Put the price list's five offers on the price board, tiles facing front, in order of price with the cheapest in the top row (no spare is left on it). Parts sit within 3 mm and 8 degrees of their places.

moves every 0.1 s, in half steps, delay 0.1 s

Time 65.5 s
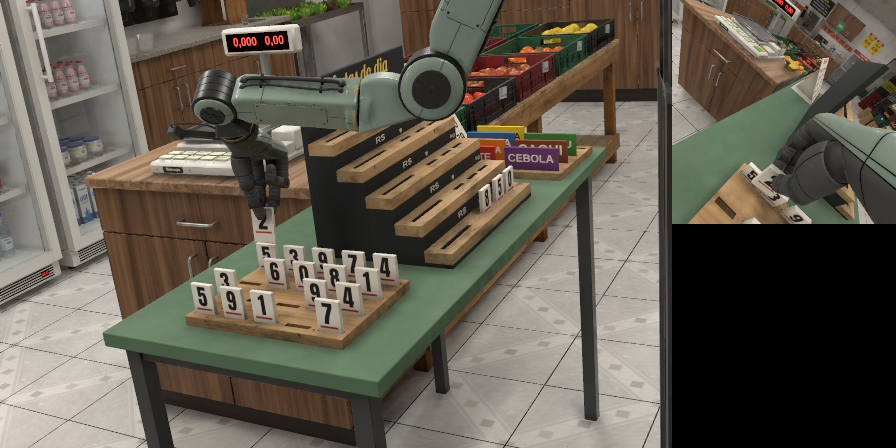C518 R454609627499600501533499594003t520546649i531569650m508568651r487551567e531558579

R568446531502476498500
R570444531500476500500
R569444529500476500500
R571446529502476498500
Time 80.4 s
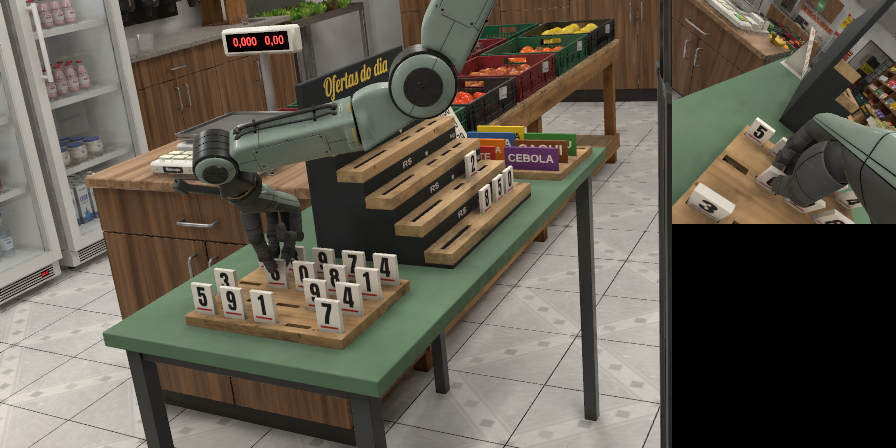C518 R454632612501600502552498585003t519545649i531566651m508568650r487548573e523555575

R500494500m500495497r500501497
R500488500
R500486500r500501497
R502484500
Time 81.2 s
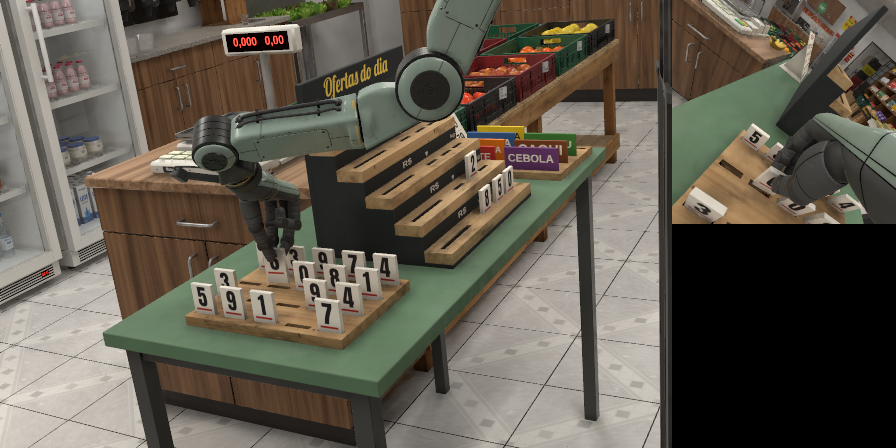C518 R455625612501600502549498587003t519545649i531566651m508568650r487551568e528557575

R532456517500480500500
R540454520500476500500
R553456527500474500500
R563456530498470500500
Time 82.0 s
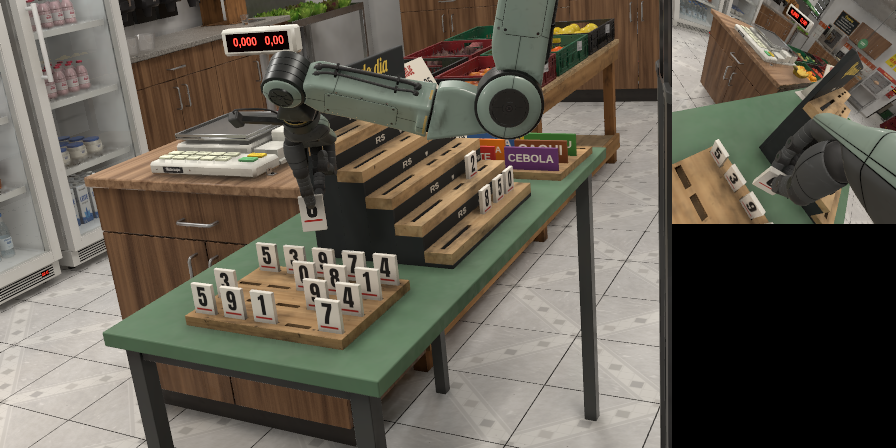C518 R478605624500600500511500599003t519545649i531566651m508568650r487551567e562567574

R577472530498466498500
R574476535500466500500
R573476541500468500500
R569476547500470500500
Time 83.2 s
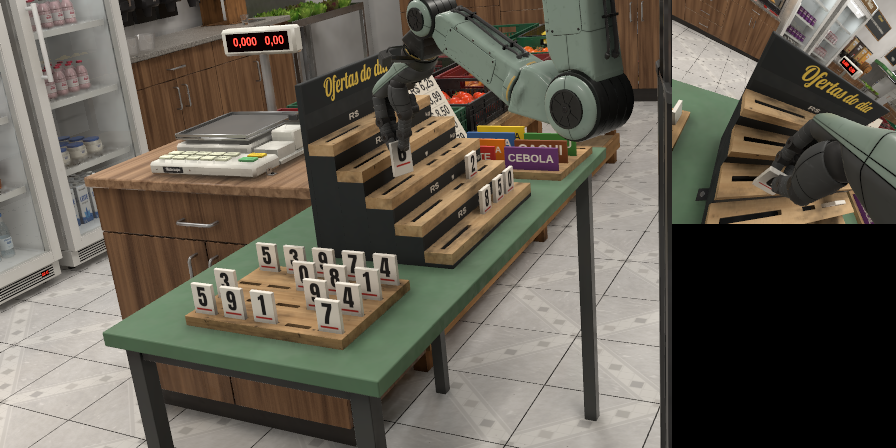C518 R519595652501600498448502585003t519545649i531566651m508568650r487551567e579567561

R559514550502476502500
R559518550502476502500
R558524552504476502500
R558528556504476502500
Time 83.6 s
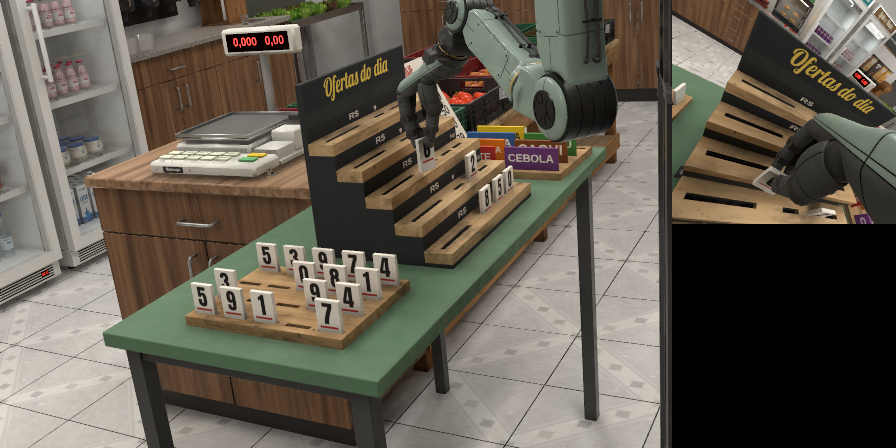C518 R532598663499600499433500574003t519545649i531566651m508568650r487551567e574568565

R552530555502478502500
R541528550502480502500
R531528543502482502500
R524528536500484502500
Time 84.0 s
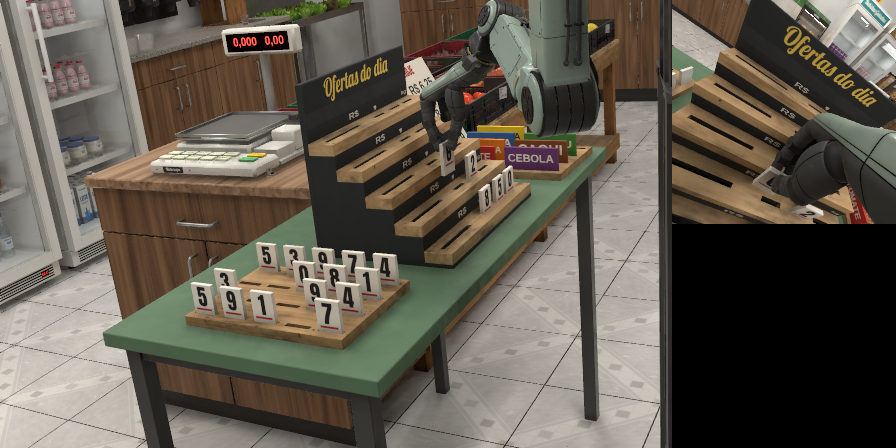C518 R542605675497600501421497562003t519545649i531566651m508568650r487551567e573568577

R517526526500486500500
R512526519502490500500
R507522511502492500500
R502516504
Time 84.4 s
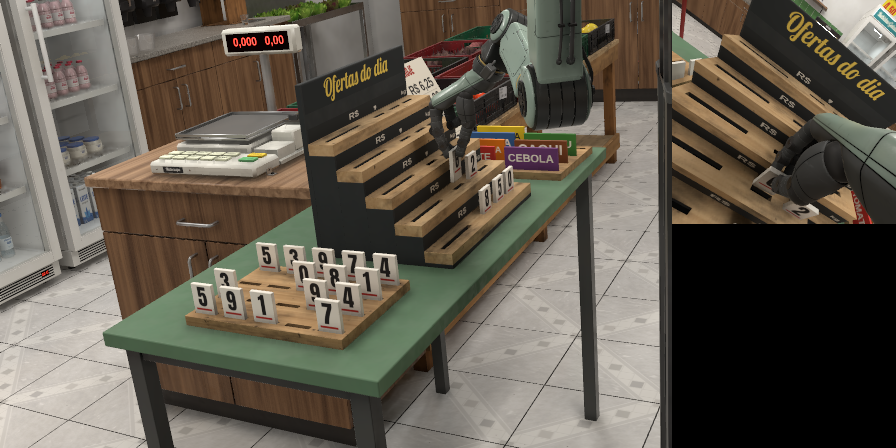C518 R546611680495600500416496554003t519545649i531566651m508568650r487551567e574567583

R500508502500498500500
hold
hold
hold
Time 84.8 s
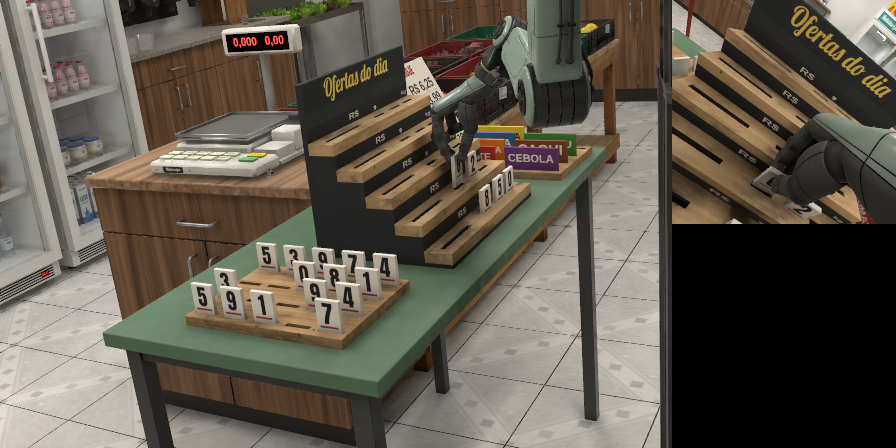C518 R546613681495600500415496552003t519545649i531566651m508568650r487551567e574567583

R498500498498504498500
R498502500498508498500
R498502500498510498500
R500502500498510496500
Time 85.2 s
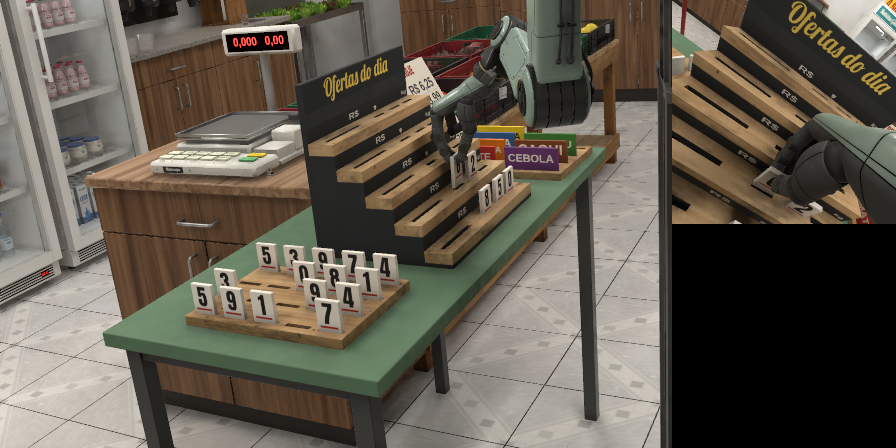C518 R545613681497600499417498556003t519545649i531566651m508568650r487551567e574567582

R500500500
hold
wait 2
R500502500
hold
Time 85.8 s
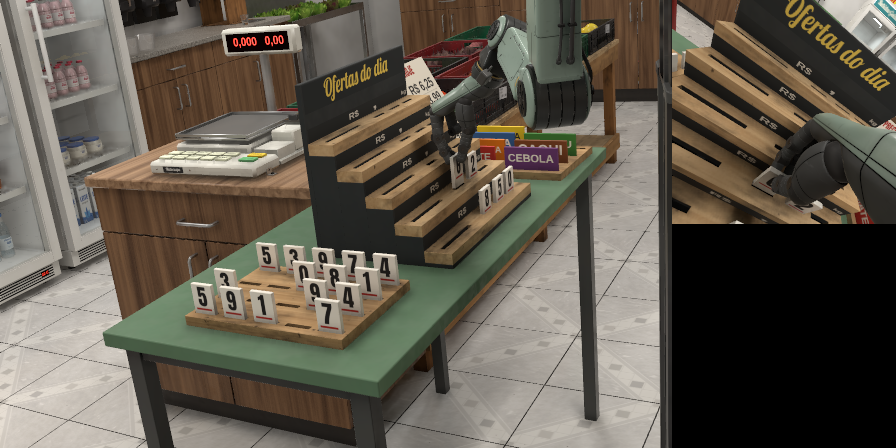C518 R546613681498600499419499558003t519545649i531566651m508568650r487551567e573567582

R500502500
R502504500t502515495m500495499
R500506500
R500506500
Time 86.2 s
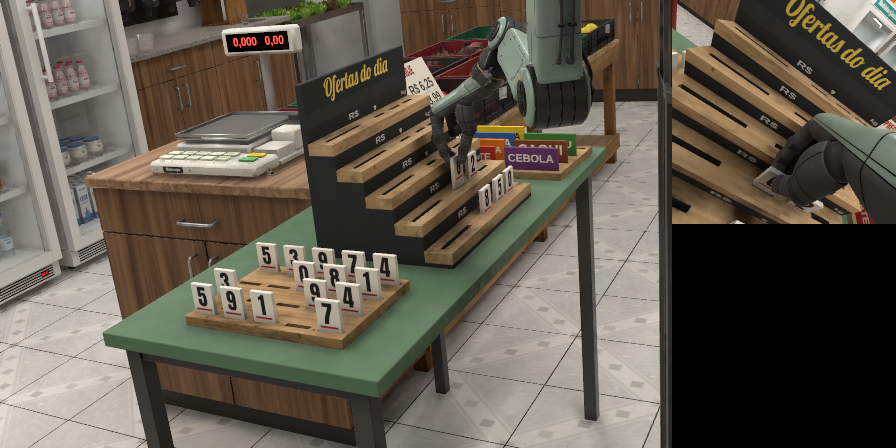C518 R546614681498600499419499558003t519545649i531566651m508568650r487551567e573567582

R500508498
R500508498
hold
hold
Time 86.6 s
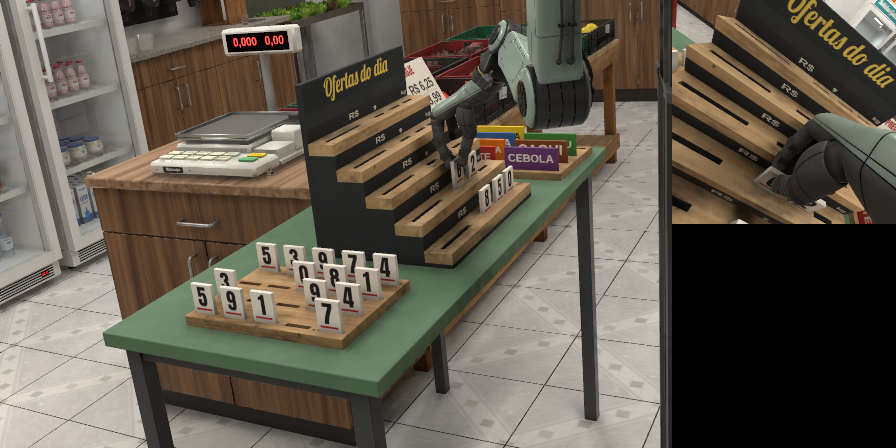C518 R546615681498600499419499558003t519545649i531566651m508568650r487551567e573567582

hold
R500500500t501507498i499496499m500497499
Rt500499500i500499500m500499500
Ri500501500m500501500
hold
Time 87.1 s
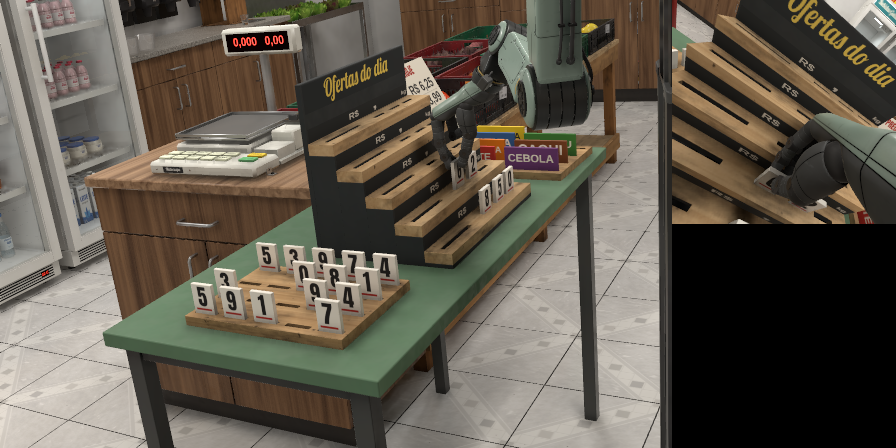C518 R546615681498600499419499558006t519543649i532566651m508568650r487551567e573567582

Rt500500499i500502500m500502500
Rm500502500
Rt500496500i500504500m500506500
R500500500t500496500m500506500
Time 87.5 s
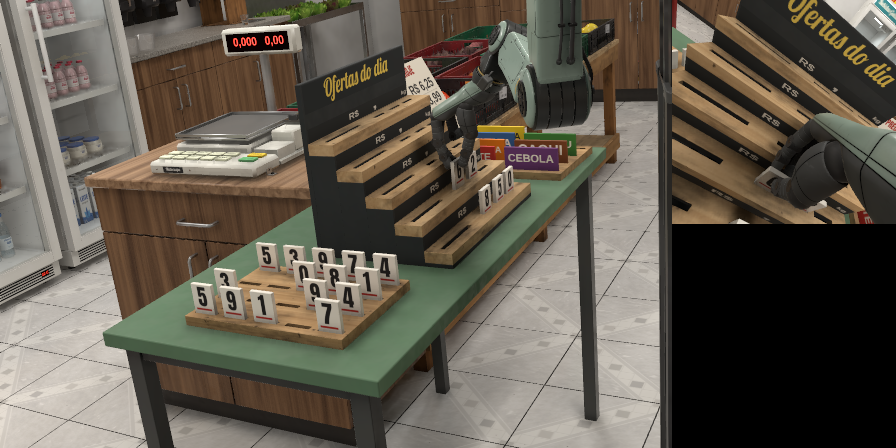C518 R546615681498600499419499558008t519542649i531569651m508570650r487551567e573567582

Rt500498501m500507501
hold
R500500500m500506502
R500498500
R500492502
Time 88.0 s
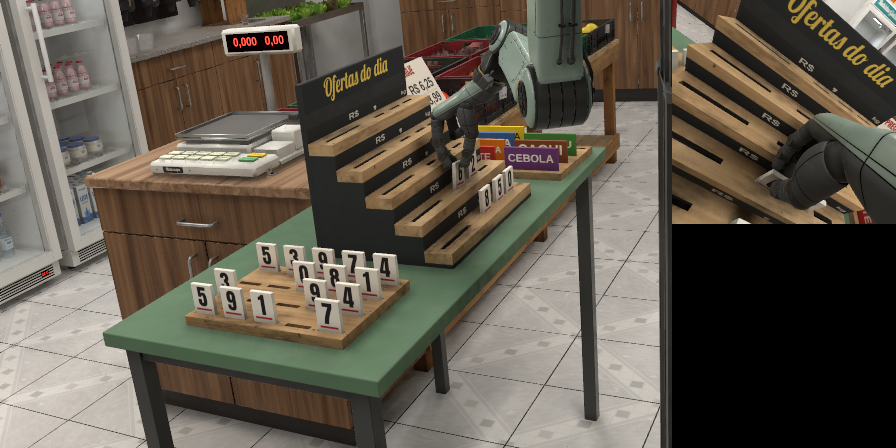C518 R546615681498600499419499558014t519539650i532572651m508574649r487551567e573567582

R500486500
R502482500m500501501
R502480500t500501499i499501499m500496499r500498505
R502484500i499500499m500494499r500497508
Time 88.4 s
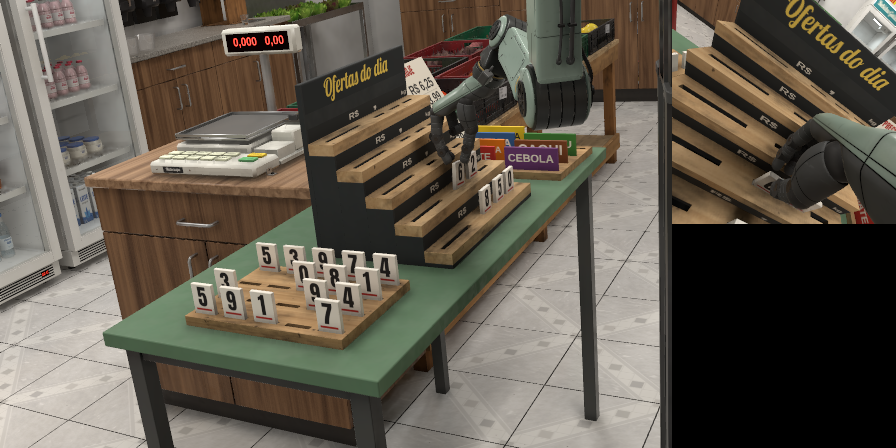C518 R546612681498600499419499558016t519540650i531572651m508577651r487551568e573567582

R502492500r500498509
Rr500499507
hold
Rr500500502
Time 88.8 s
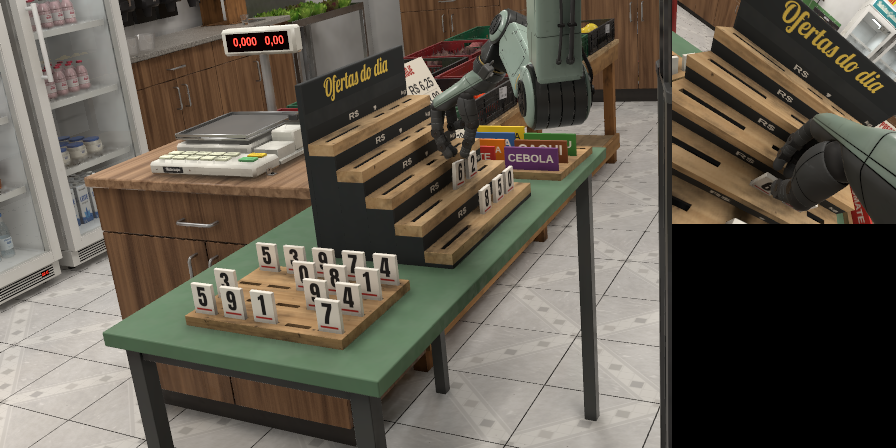C518 R546610681498600499419499558012t519541649i531572650m508572650r487548578e574567582

R502500498502496502500r500500501
R506498497504488502500
R510498495504486502500
R510500497
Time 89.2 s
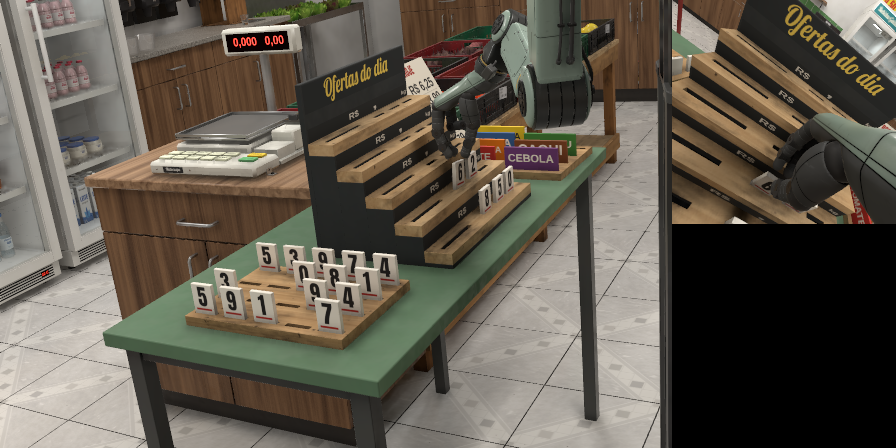C518 R547610680497600501416497554012t519541649i531572650m508572650r487548579e574567582

R510504497
R506508497500498500500
R502510500
R500510500
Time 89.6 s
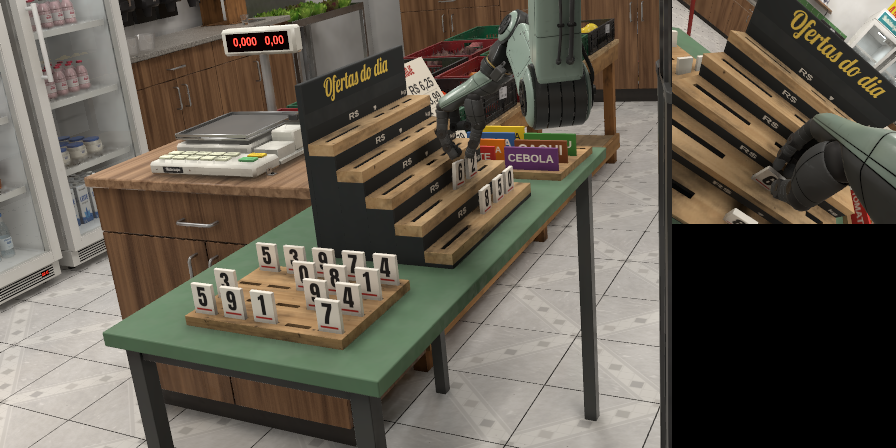C518 R549611680496600501414496551012t519541649i531572650m508572650r487548579e574567582

R498508500
R498506498
hold
R498504496
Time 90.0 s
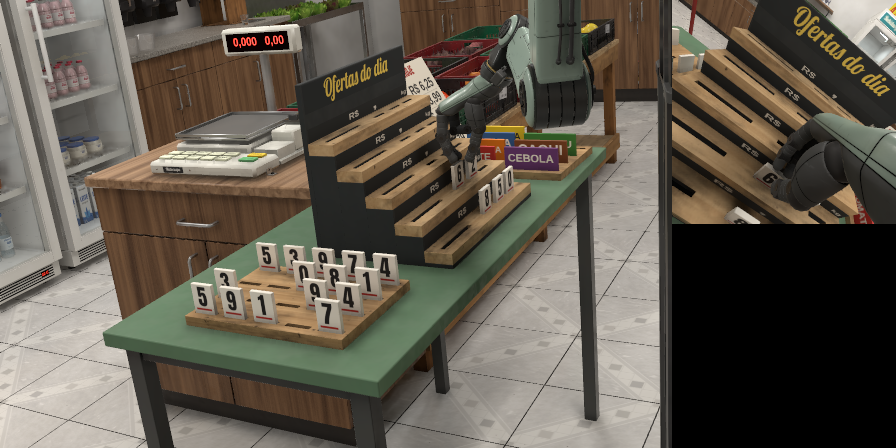C518 R549613680497600501414496551012t519541649i531572650m508571650r487548579e574567582

R498506496
R497506494
hold
R502500502
